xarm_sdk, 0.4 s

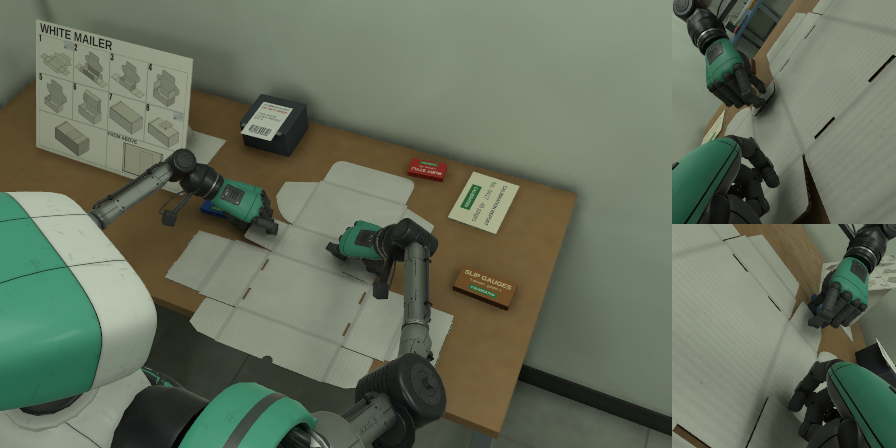R 589 -49 5, 23 13 -96, -1 99 13, 26, tips 16 18 107, 16 76 108, 6 43 74, -10 40 66, -21 39 60. L 584 175 9, 25 -14 -96, -2 99 -15, 27, tips 16 -17 107, 16 -76 108, 6 -43 74, -10 -40 66, -22 -39 60. Base. Camera -136 -429 1094, 56 33 -76, 44 -90 -6
right.set_servo_cartesian([588.5, -48.5, 5.3, 172.2, 13.5, 179.0])
right.set_gripper_position(234)
right.move_thumb(15.8, 18.4, 106.5)
right.move_index(16.1, 76.5, 107.7)
right.move_middle(5.9, 43.2, 73.9)
right.move_ring(-9.7, 40.4, 66.3)
right.move_little(-21.4, 39.3, 59.6)
left.set_servo_cartesian([584.2, 174.6, 9.2, -171.0, 14.1, -176.6])
left.set_gripper_position(243)
left.move_thumb(16.3, -17.5, 106.7)
left.move_index(16.3, -76.3, 107.7)
left.move_middle(6.1, -43.5, 74.4)
left.move_ring(-9.9, -40.3, 65.9)
left.move_little(-21.6, -39.3, 59.7)
base.move(0.0, 0.0, 0.0)

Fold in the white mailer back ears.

right.set_servo_cartesian([588.7, -50.2, 1.1, 172.1, 13.5, 179.1])
right.set_gripper_position(257)
right.move_thumb(16.7, 15.1, 106.9)
right.move_index(16.0, 76.3, 107.7)
right.move_middle(5.9, 43.1, 73.8)
right.move_little(-21.1, 38.7, 58.9)
left.set_servo_cartesian([585.9, 159.6, 7.5, -171.2, 14.1, -176.6])
left.set_gripper_position(244)
left.move_thumb(16.3, -17.6, 106.7)
left.move_index(16.1, -76.0, 107.2)
left.move_middle(6.1, -43.7, 73.7)
left.move_little(-21.4, -39.3, 59.8)
base.move(-0.1, 0.1, 0.0)
